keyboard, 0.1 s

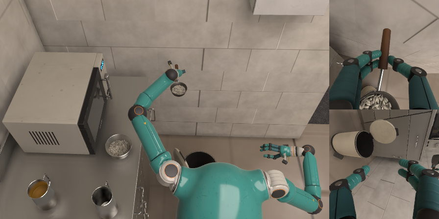R 549 1604 943, -87 43 24, -42 -90 10, 59, tips 0 -39 146, 12 38 147, -12 38 147. L 43 1337 1342, 16 67 72, 94 -33 10, 11, tips 0 15 145, 12 -13 146, -12 -13 147. Camera 2309, -2 78 62, 100 3 0

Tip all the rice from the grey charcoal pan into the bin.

L> d19 f5 s4 e2 x11
